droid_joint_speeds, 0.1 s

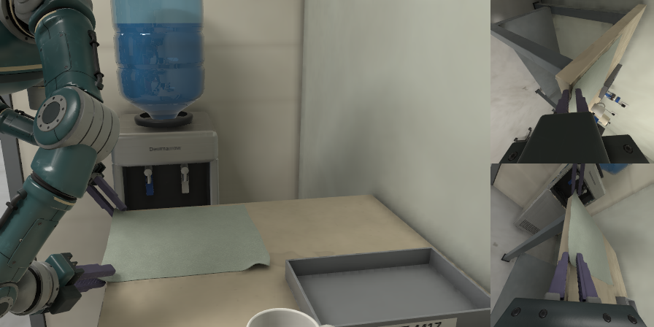R joints -33 50 -92 65 -104 -96 -79, -3 -278 10, 88 23 -41, 47 -47 74, 15. L joints 22 30 -79 95 72 -22 66, 194 -79 10, 3 -83 -55, 47 -48 74, 12. Torso joints 688. Camera -412 -857 409, 78 55 -30, 58 -81 0

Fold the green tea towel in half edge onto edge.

[-0.02, -0.02, 0.00, -0.02, 0.00, -0.02, 0.00, 0.90, -0.02, 0.04, 0.00, 0.04, -0.03, 0.00, 0.02, 0.90, 0.000]
